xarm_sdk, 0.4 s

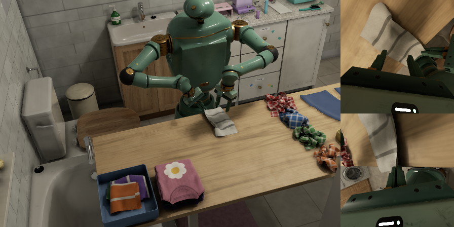R 387 -86 26, 24 53 -82, 6 -85 -53, 3. L 498 -18 102, -7 -13 -99, -88 -47 13, 56. Base. Camera 1886 -603 1243, -77 17 -62, 26 96 -7
right.set_servo_cartesian([387.3, -86.2, 26.4, -147.0, -13.5, -4.4])
right.set_gripper_position(21)
left.set_servo_cartesian([497.6, -18.2, 102.1, 172.7, -4.6, -61.5])
left.set_gripper_position(436)
base.move(0.0, 0.0, 0.0)

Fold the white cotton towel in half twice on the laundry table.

right.set_servo_cartesian([387.2, -86.2, 26.5, -146.9, -13.5, -4.4])
right.set_gripper_position(29)
left.set_servo_cartesian([482.4, -5.0, 101.2, 176.2, -11.8, -77.5])
base.move(-0.1, 0.0, 0.0)
